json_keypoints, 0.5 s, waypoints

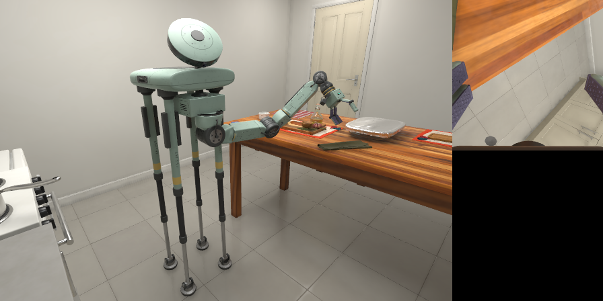R 617 562 1048, 68 1 -74, 70 -32 64, 120. Camera 1134 -665 1339, -72 60 -35, 65 76 -3
{"arm": {"points": [535.5, 561.2, 1136.2, 567.9, 584.8, 1003.2, 665.6, 539.6, 1092.7]}}

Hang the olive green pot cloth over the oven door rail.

{"arm": {"points": [553.9, 564.4, 1096.5, 510.8, 598.3, 968.9, 629.0, 525.4, 986.4]}}
